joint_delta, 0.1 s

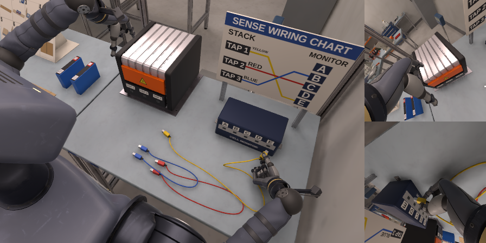R joints 2 12 28 100 54 -78 124, 539 -346 916, 84 54 -2, -2 -1 -100, 2, tips 16 35 124, 16 58 125, 7 45 63, -10 43 56, -22 42 51. L joints 79 48 -52 108 61 -97 47, 565 231 1200, 0 0 -100, -100 0 0, 72, tips 15 12 123, 16 -105 124, 6 -44 75, -10 -40 66, -22 -39 60. Torso joints 769. Base. Camera 35 -267 1692, 53 27 -80, 46 -89 1

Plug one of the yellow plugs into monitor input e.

R514503485475500524532498t501511497i502489497m500500499r499500500l500500500 L501500500501501499501499t500500500i500500500m501501500r500500500l501500500 B500500500
